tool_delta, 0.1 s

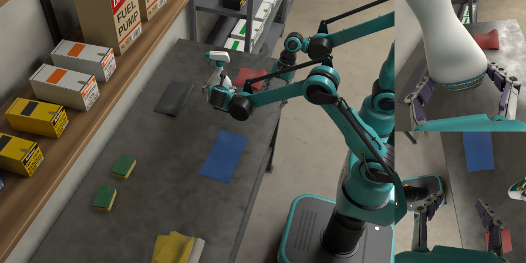R 287 1242 1272, -23 94 -26, -73 0 68, 81. L 67 1263 1369, 5 57 82, 100 0 -6, 102. Camera 1399, -2 75 66, 100 2 0

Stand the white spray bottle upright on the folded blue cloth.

R500500500500500500500 L461509441518500487490
